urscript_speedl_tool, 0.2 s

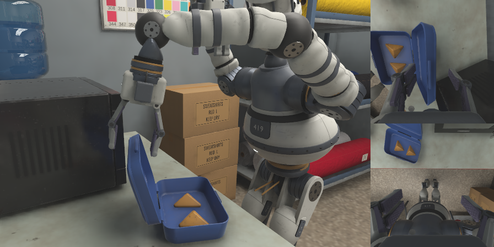R 64 22 814, 0 100 0, -50 0 87, 120. L -108 196 548, -20 98 -4, -97 -20 -16, 74. Camera 380, 0 27 96, 100 0 0

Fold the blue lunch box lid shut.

speedl(in_tool([0.000, 0.000, 0.000, 0.00, 0.00, 0.00]), a=5) # right
rq_move(0) # right
speedl(in_tool([0.005, -0.025, 0.118, 0.00, 0.00, 0.00]), a=5) # left
rq_move(98) # left
